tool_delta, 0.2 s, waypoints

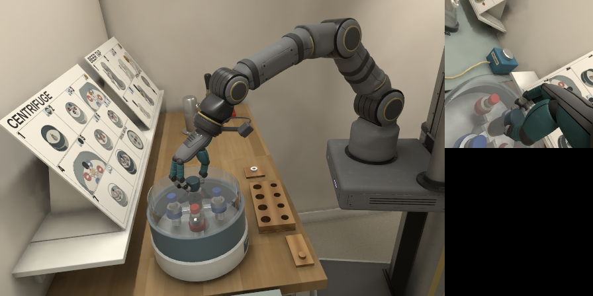R -96 379 562, -3 100 2, -87 -2 -49, 23, tips 12 20 104, 20 54 105, 6 57 105. Base. Camera 563, -4 47 88, 100 9 0

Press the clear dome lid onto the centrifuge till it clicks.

R502498518502501500485t504533486i498484494m499482492 B500500500
